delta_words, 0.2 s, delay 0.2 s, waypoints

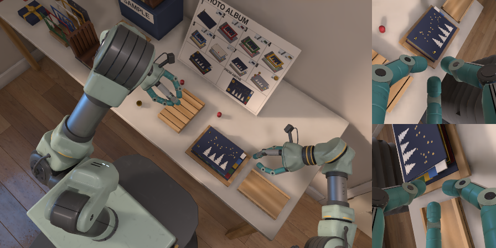R 273 918 299, -75 65 14, 64 76 -12, 23, tips 0 -20 147, 17 10 146, -17 10 147. L -16 767 442, 66 67 -34, 26 -63 -73, 19, tips 0 18 147, 15 -9 147, -15 -9 147. Base. Camera 1802, 2 91 42, 100 -2 0

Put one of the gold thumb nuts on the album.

R right 50 up 10 away 10 tipaway 1 ccw 9 tipright 15 open 9t500494500i505503500m497502500 L left 1 tipaway 0 open 1t500500500i500500500m500500500 B500500500
